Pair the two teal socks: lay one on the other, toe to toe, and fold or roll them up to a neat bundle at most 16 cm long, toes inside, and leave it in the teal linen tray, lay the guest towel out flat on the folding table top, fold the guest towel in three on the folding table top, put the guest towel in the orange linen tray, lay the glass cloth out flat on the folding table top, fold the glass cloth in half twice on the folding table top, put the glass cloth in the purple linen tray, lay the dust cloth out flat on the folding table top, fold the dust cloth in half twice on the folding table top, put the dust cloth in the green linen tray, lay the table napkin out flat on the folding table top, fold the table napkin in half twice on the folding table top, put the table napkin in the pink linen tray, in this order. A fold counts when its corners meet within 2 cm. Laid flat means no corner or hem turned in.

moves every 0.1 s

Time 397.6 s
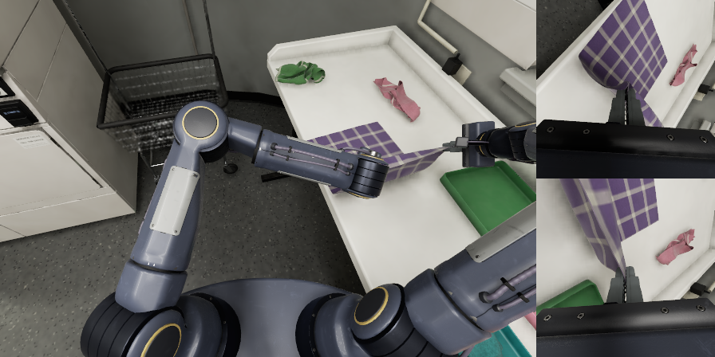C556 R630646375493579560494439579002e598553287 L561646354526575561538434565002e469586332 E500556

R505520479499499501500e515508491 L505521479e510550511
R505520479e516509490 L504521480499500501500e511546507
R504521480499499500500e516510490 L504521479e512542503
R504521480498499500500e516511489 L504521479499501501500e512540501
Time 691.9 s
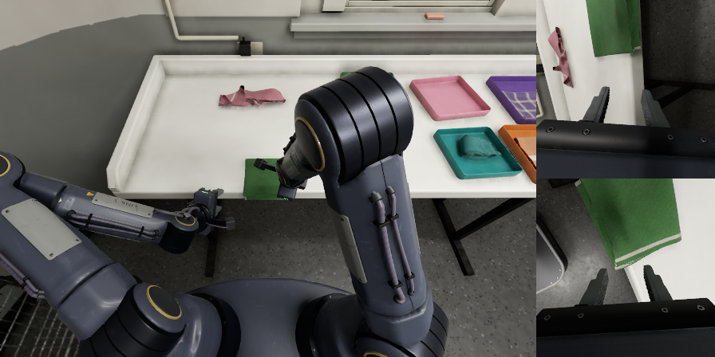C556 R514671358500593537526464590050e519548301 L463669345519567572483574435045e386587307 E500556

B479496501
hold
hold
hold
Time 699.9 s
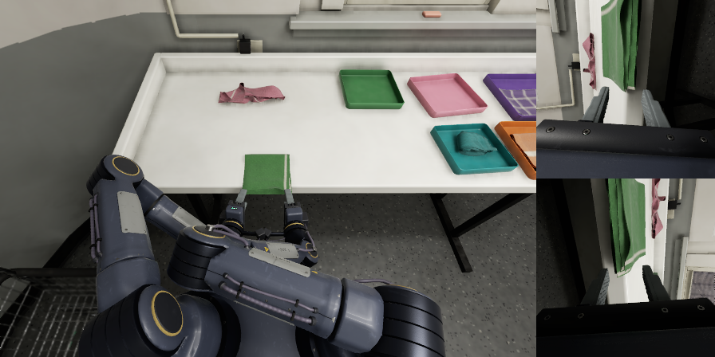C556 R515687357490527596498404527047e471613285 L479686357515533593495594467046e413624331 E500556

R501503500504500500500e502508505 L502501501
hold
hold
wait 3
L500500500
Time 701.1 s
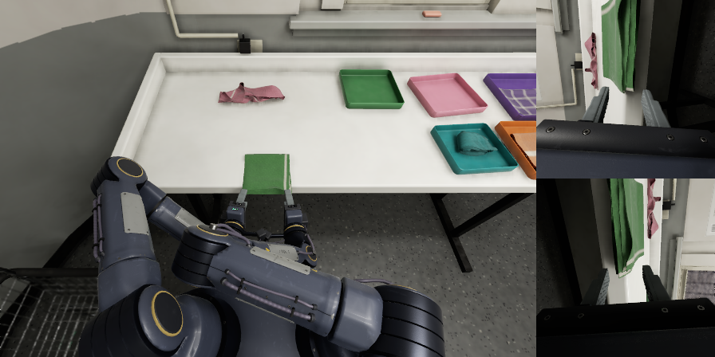C556 R515687358490524596498403524047e471615286 L479687357515531594495595469046e413625331 E500556

R500500504e504496511 L502500504
R500500507e506494515 L503500507
R500500508e507494515 L503499509500500500503
R500500509500500501495 L503499509
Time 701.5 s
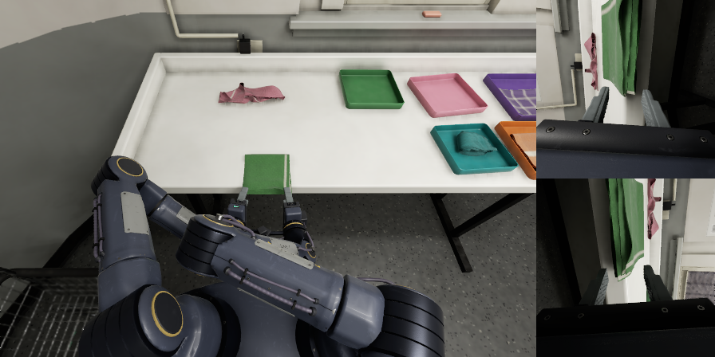C556 R514688360490524596498403524050e473613291 L480687360515531594495595469046e414624332 E500556

R500500509500500501493 L502499509500500500497
R500499509 L503499509
R500498510500500500497 L503498510
R500497509 L503498509
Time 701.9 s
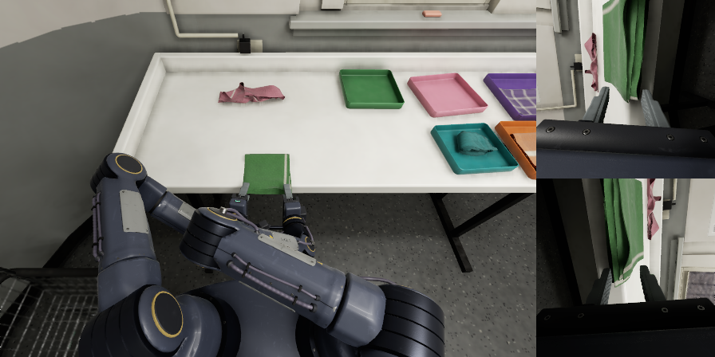C556 R514688365489524596498403524040e474612293 L481687365515531594495595469043e414622332 E500556

R500496507500500500496 L502496507501500500492
R501493503 L502493503
R501489501500500500496 L502490501500500500495
R501489499 L501490499
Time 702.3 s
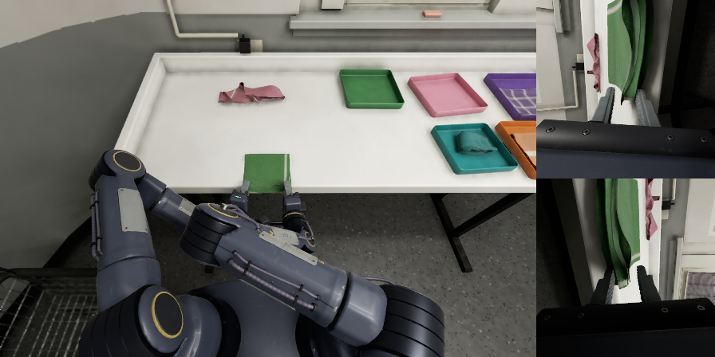C556 R514686367490524596498403524032e475609294 L481685367515531594495595470030e414620332 E500556

R500492500500500500496 L500492500500500500496
R500496504 L501495504e497498498
R500498508 L502498507
R501499508 L501499508
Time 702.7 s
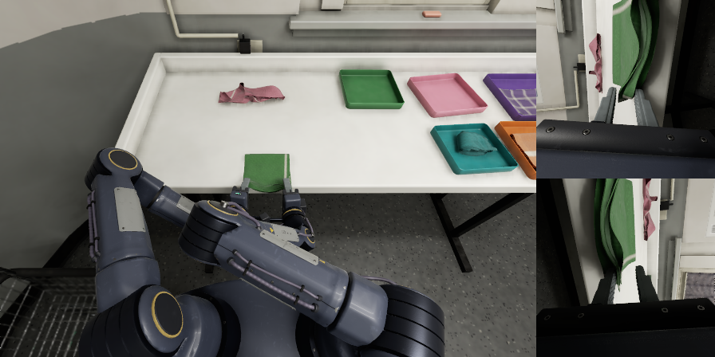C556 R514683368490524596498403524028e475608294 L481683368515531594495595469026e413618332 E500556

R501499506 L501500506
R500499503 L501499503
R500499501500500500503 L501499500500500500503
R501500499500500500503
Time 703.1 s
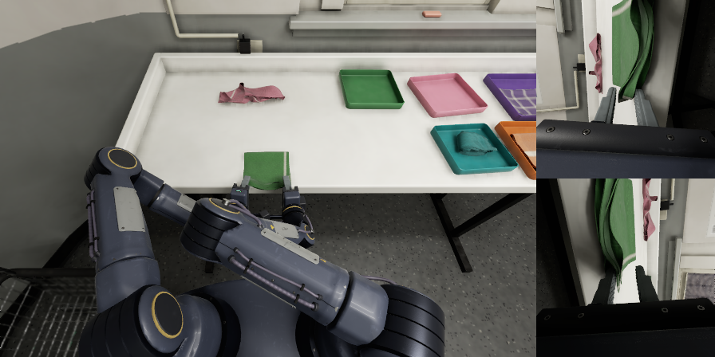C556 R514683370489525596498403525028e475607295 L481683370515531594495595469026e413617332 E500556

R501499499500500500503
R501499499500500500503
R501500499500500500496 L501499499500500500503
L501499499500500500495
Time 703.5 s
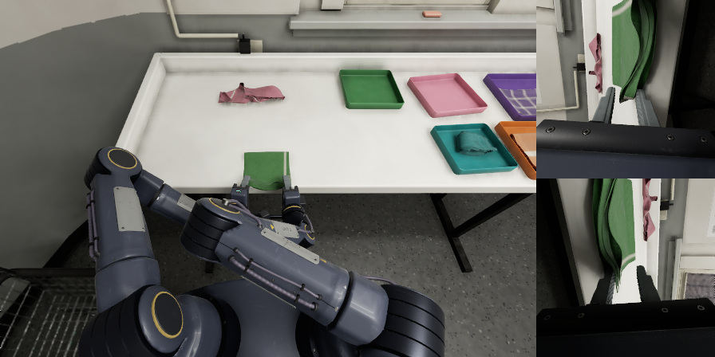C556 R514683370489524596498403524030e475607295 L481683370515531594496595469029e413617332 E500556

hold
hold
hold
hold
R501500499500500500497 L500501499500500500497
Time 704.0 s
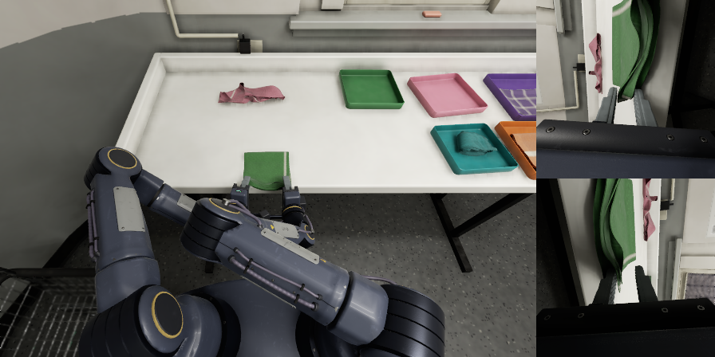C556 R514683370489525596498403524026e475607295 L481683370515531594496595469024e413617332 E500556

R501501498500500500492 L500502499500500500492
R501502498500500500494 L501503499
R500502498501500500492 L501503499501500501494
R500503498 L501504499
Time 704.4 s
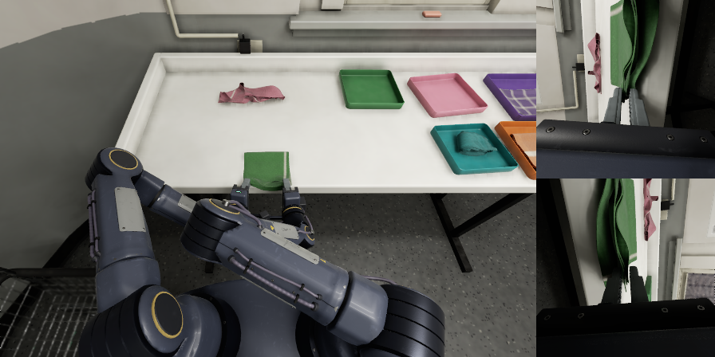C556 R514684370490524596498403524010e475608295 L481684370515531594495595469010e414618332 E500556

R501504497500500500497 L500504499500500500497
R501504498 L500503498
R501503498500500500497 L500502498500500500497
R501502498 L501502498
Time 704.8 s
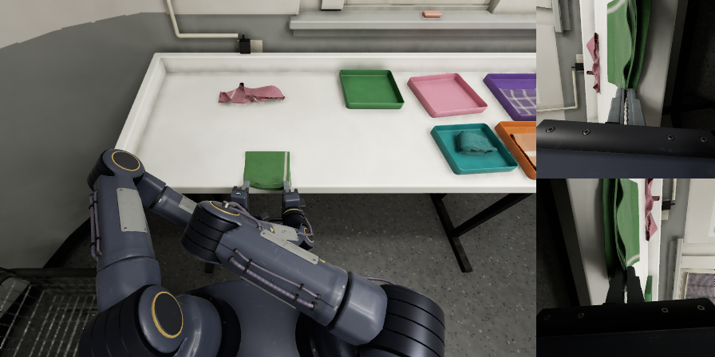C556 R514686370490524596498403524004e475610295 L481686370515531594495595469003e414620332 E500556

R501501498 L501501498
L501501498
hold
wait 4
R501500498 L501501497
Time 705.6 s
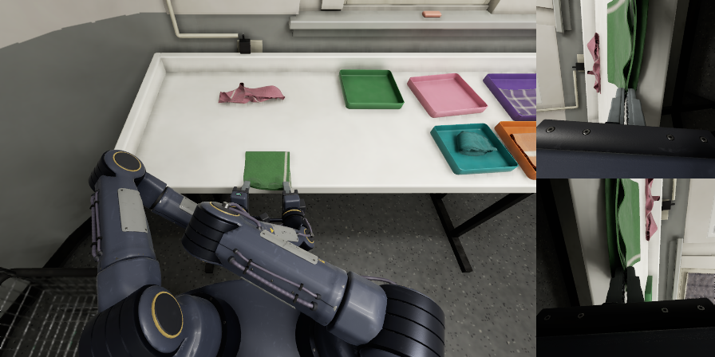C556 R514686369490524597497403524004e475611295 L481686370515530594496595470003e414620332 E500556

R501500496 L501501495
R501500494 L501501493
R501500493 L501501492
R501500492 L500500492
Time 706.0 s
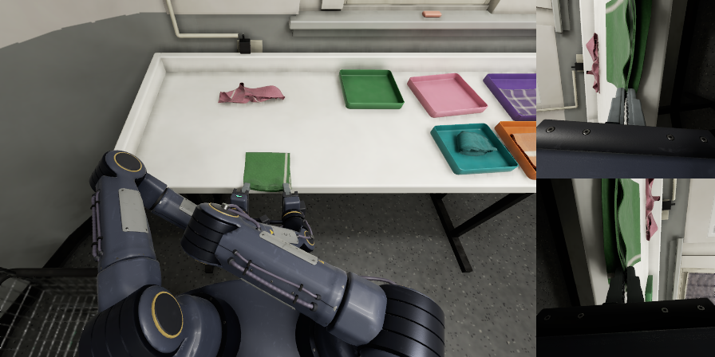C556 R514686368490524596498403524004e475611294 L481687368515531594495595470003e414621332 E500556

R501500491 L500500491
R500501492 L501501492e499506499
R500501494 L501501493e499507498
R501501495 L501501495
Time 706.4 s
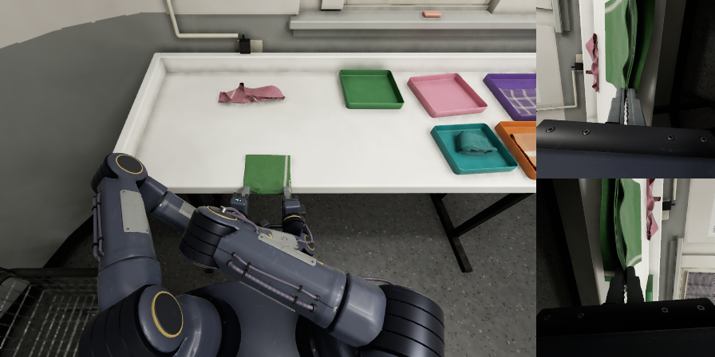C556 R514687365490524596498403524004e474611293 L481687365515531594495595470003e414623332 E500556

R501501496 L501501496
hold
hold
hold
L501500497
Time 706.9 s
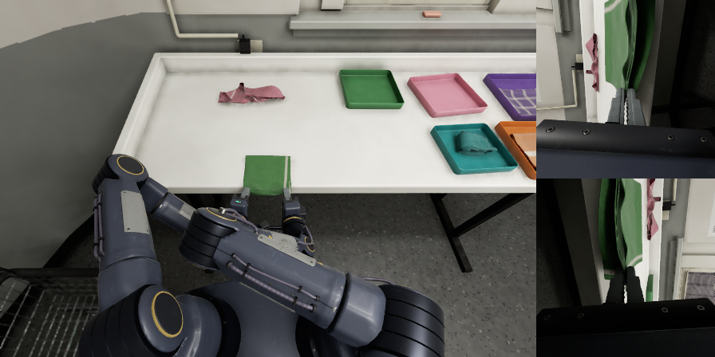C556 R514688364490524596497403524004e474612293 L481687364515531594495595470003e414624332 E500556

L502500496499500501500
L502500494
L501500494
L500501495
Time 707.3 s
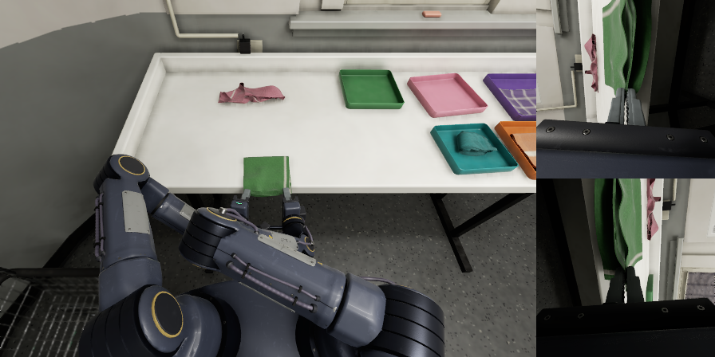C556 R514687364490524596498403524004e474612293 L481688362515531594495595469003e415624332 E500556

L501500496500500500514
L501498499500500500511
L501497501500500500523
L501497502
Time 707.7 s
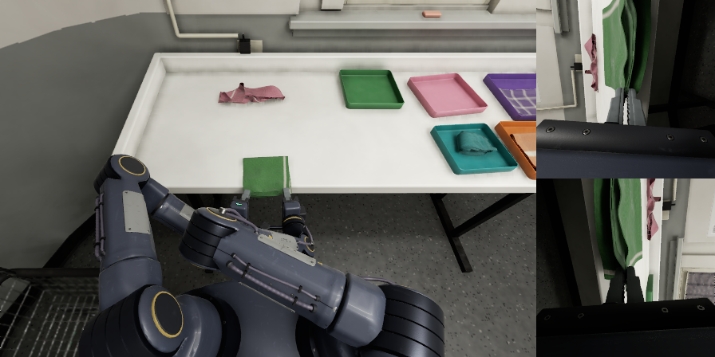C556 R514687364490524596498403524004e474612293 L481687362515531594495595469012e415624332 E500556

L502499502500500500524
L501500502
L501501503500500500523
L501501505
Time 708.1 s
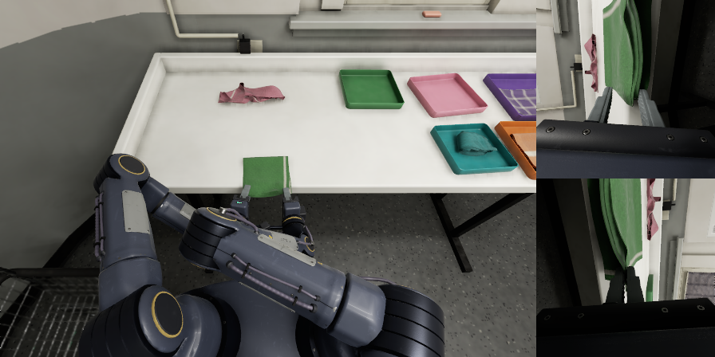C556 R514687364490524596498403524004e474612293 L482688363515532594495595469037e415624332 E500556

L501500506
L501500507
L501499507500500500496
L501499505
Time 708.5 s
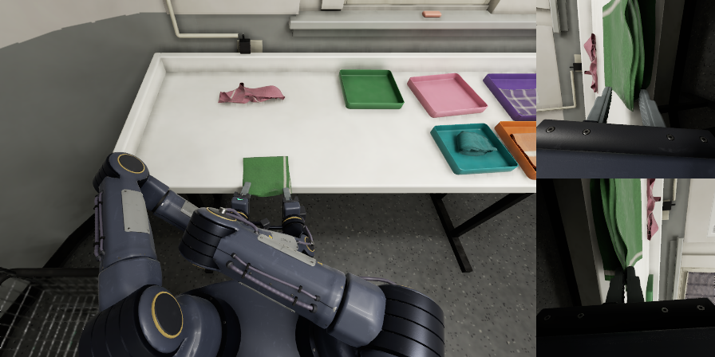C556 R514687364490524596498403524004e474612293 L482688366515532594495595469038e415622333 E500556

L501499503500500500492
L500499501
L500499499500500500492
L500499498500500500492
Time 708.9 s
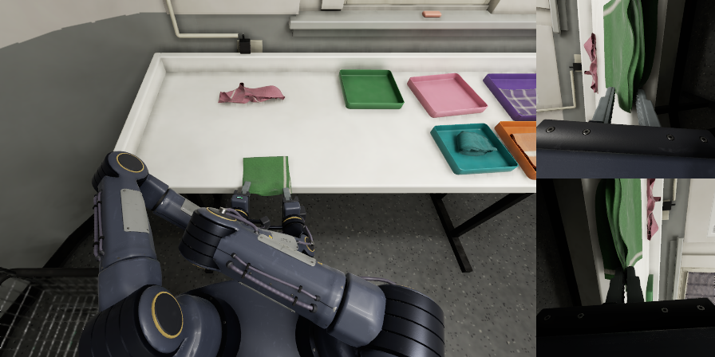C556 R514687364490524596498403524004e474612293 L482688367515532594495595469029e415622333 E500556

L501499497
L501499498501500500492e498503499
L501499498e498503499
L500499499500500500496e498501499
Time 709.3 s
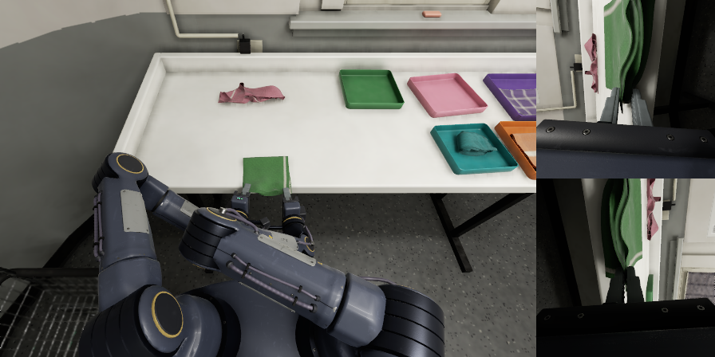C556 R514687364490524596498403524004e474612293 L482688367515531594495595469016e415623332 E500556

hold
hold
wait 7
L500500498500500500496
L499501497501500500500
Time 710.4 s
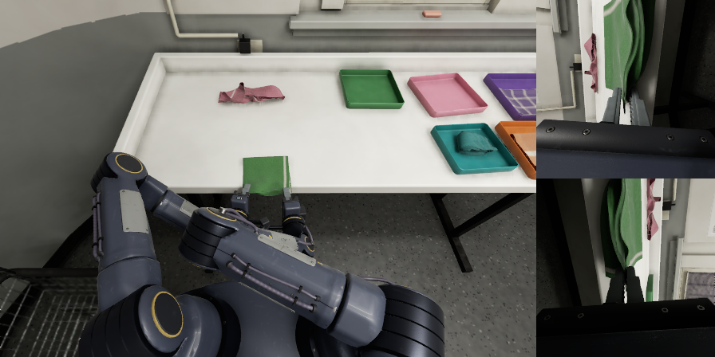C556 R514687364490524596498403524004e474612293 L481688366515532594496595469012e414622332 E500556

L499502497501500500495
L500502498500500500497
hold
hold
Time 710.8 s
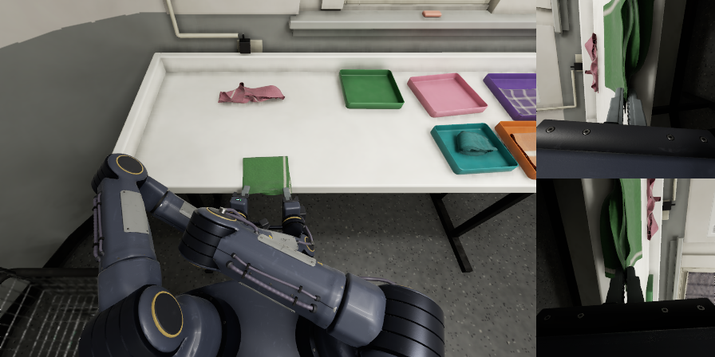C556 R514687364490524596498403524004e474612293 L481688366515531594496595470005e414623332 E500556

L501501499500500501497
hold
hold
L501501498
L501499497
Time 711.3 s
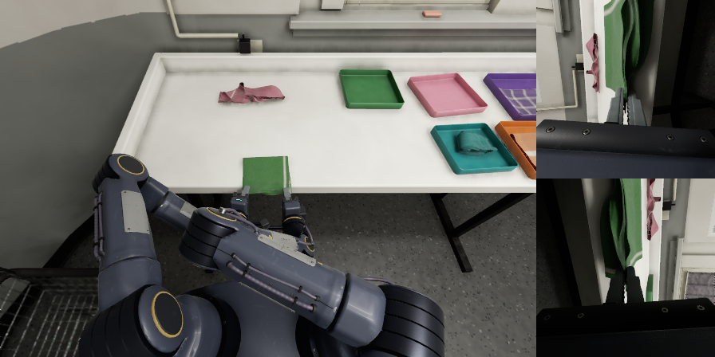C556 R514687364490524596498403524004e474612293 L481688366515530594495595471005e415623332 E500556

L501497496
L501494495
L501492495499500500500
L501491496
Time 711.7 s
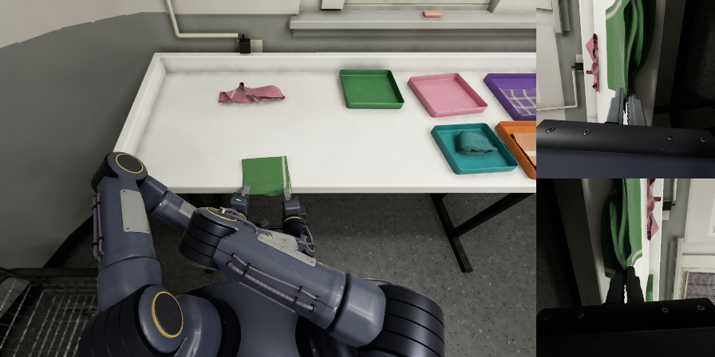C556 R514687364490524596498403524004e474612293 L481687365515531594495595470005e414622332 E500556

L500491497
L501493497
L501496498
hold
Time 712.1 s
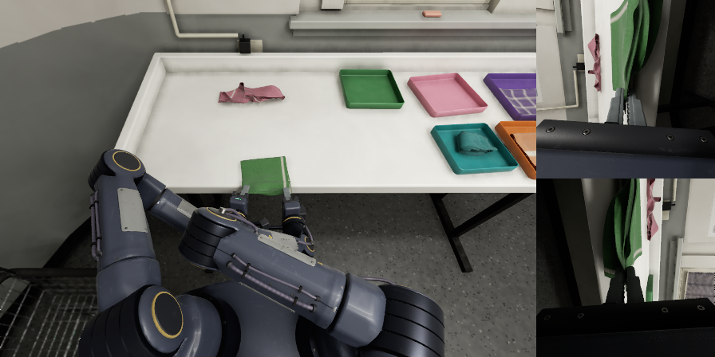C556 R514687364489524596498403524004e474612293 L481684364515531594495595469005e414620332 E500556

hold
L500499499
R501498499500500500516
R500495500 L500499500
R499492497500500500523
R498492490500499500500 L501498500
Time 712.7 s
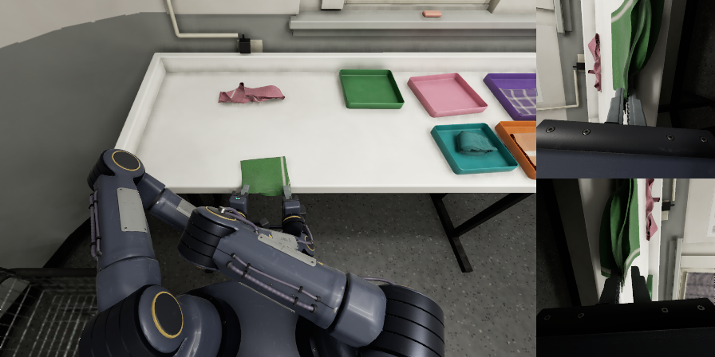C556 R513686364489524596497403524022e474610292 L481683364515531594495595469005e414619332 E500556

R497493485500498500513 L501496500
R495496485500498500500 L501495500
R492498487500497501510 L501495500
R489500490500497500500 L501494501e497496499
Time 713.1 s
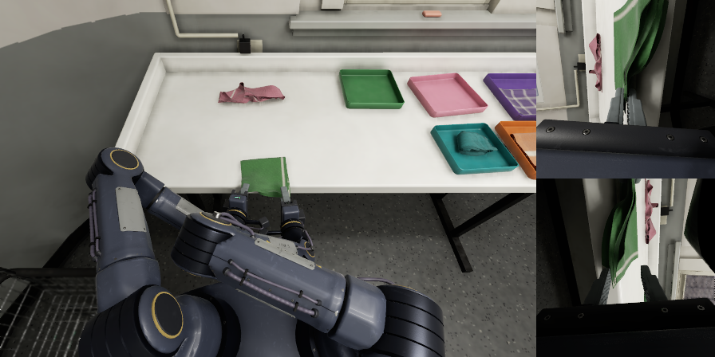C556 R511684358486524596497403524045e472609288 L481682365515531594495595469005e414618332 E500556

R487502493500496500507 L501493501e497497498
R485503496501496500500 L501494501
R486504498500496500505 L501495501
R486504501500497500500 L501496501
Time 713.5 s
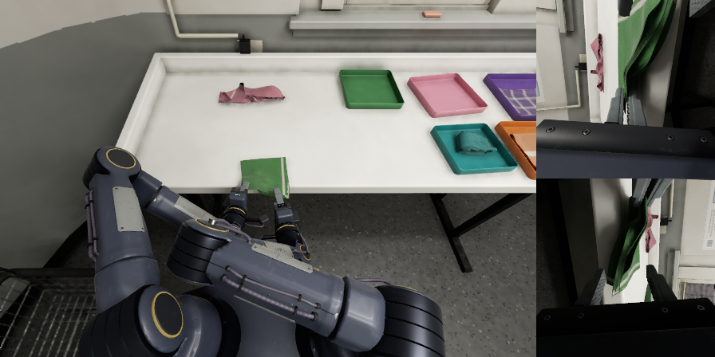C556 R505686356481524595495403524057e471609286 L481680365515531594495595469005e413617332 E500556

R487505502500497501503 L501496500
R490505502
R495503501500499500500 L501498499
hold
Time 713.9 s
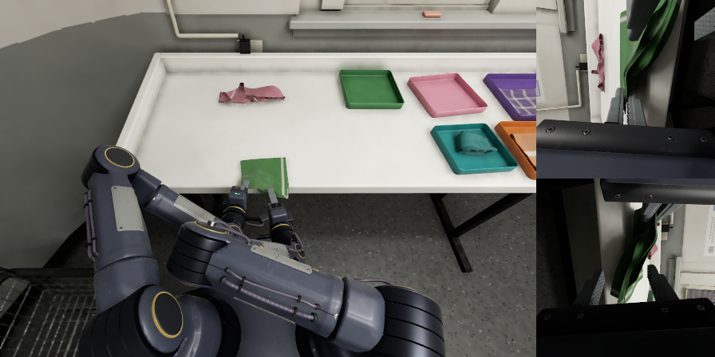C556 R501687357479524595495403524060e471610285 L481679366515531594495595469005e413616332 E500556

hold
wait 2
R504501499
R508502499500501500500
R511504499500503500500
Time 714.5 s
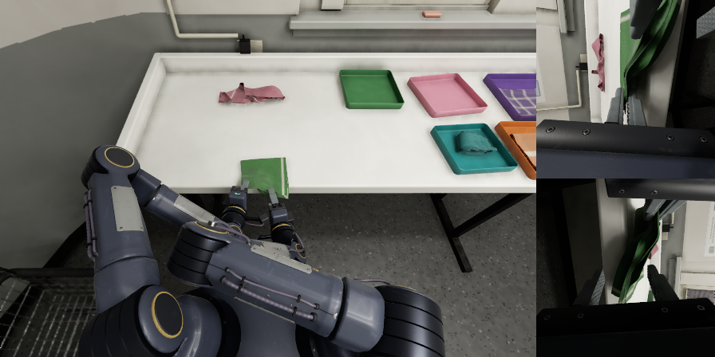C556 R502688358479524595495403524060e471611286 L481679366515531594495595469005e413616332 E500556

R513504499500503500500
R513504499500503500500
R513503500501504500500
R512502502501504500500
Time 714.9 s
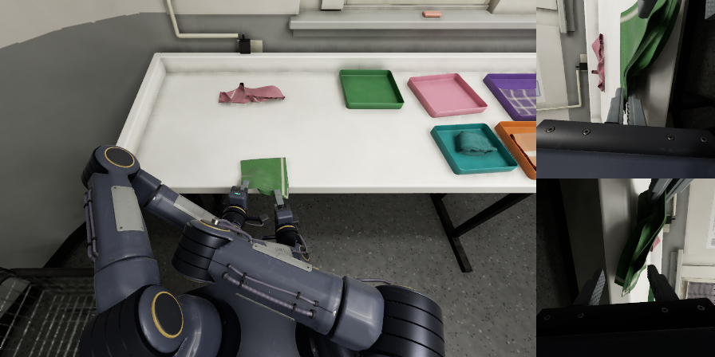C556 R507690358484524596496403524060e472613287 L481679366515531594495595469005e413616332 E500556

R512502506500504500500
R510501510500503500500
R507501512500503500500
R505500514
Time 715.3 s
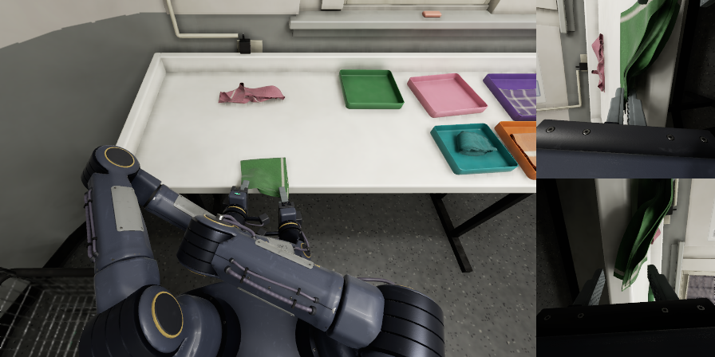C556 R511691361488524596497403524060e473614291 L481679366515531594495595469005e413616332 E500556

R503498515500501500503
R502498513
R502497509500500500492
R502494502
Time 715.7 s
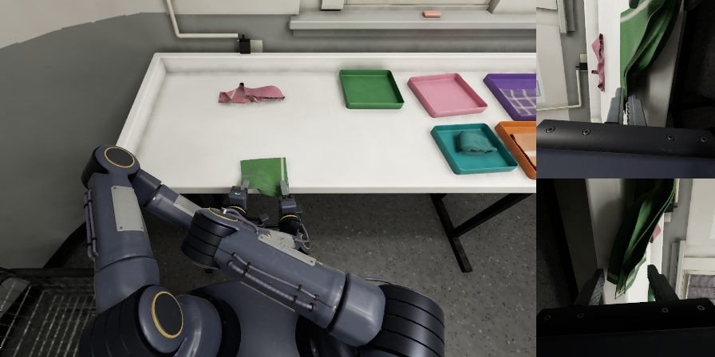C556 R511690367489524596497403524060e474613293 L481679366515531594495595469005e413616332 E500556

R501490496500500501492
R501491493500500501492
R501495493500500500492
R501498496500500500492
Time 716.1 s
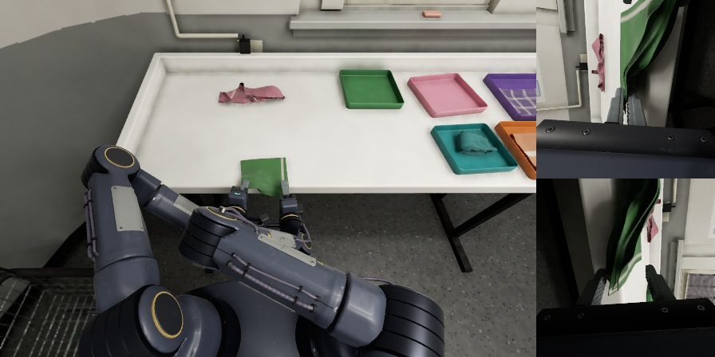C556 R512687365489524596498403524056e474611292 L481679366515531594495595469005e413616332 E500556

hold
hold
R501499499500500500492
hold
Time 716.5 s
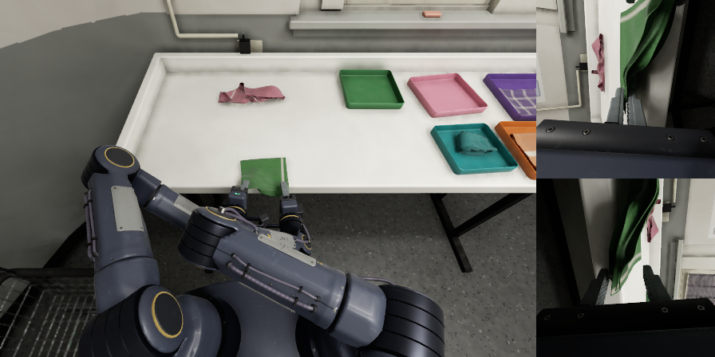C556 R512687365489524596498403524048e474611292 L481679366515531594495595469005e413616332 E500556

hold
hold
R501500499501500500492
hold
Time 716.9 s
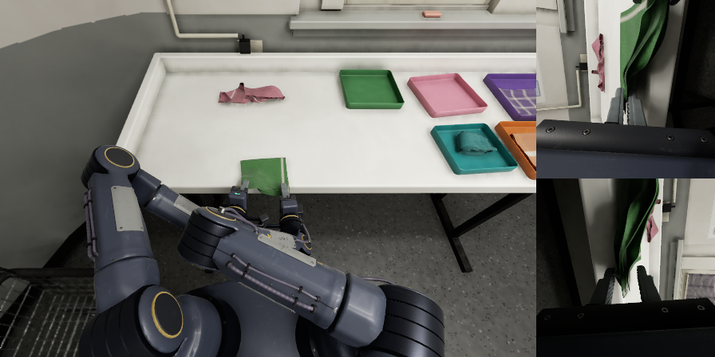C556 R512687365489524596498403524030e474611292 L481679366515531594495595469005e413616332 E500556

R501500499500500500492
hold
R501499499500500500496
hold
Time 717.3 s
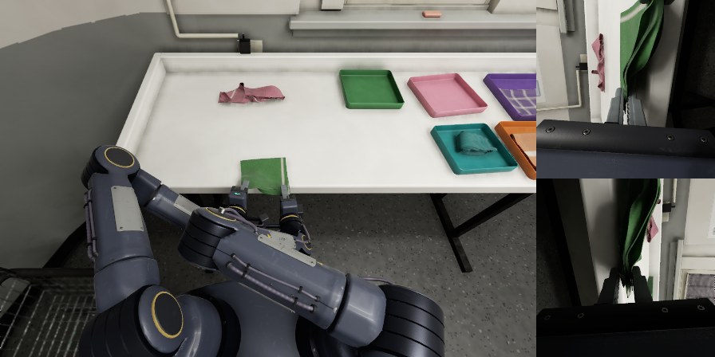C556 R512687365489524596498403524018e474611292 L481679366515531594495595469005e413616332 E500556

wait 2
R500499498
R499498497500501500500
R499498496
R500499496500500500497
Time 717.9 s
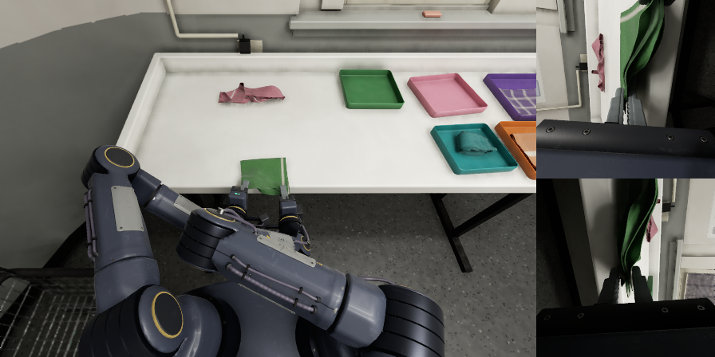C556 R511687364490524597498403524018e473610291 L481679366515531594495595469005e413616332 E500556

R501500496
R501500496500500500493
R500500497
R500500498
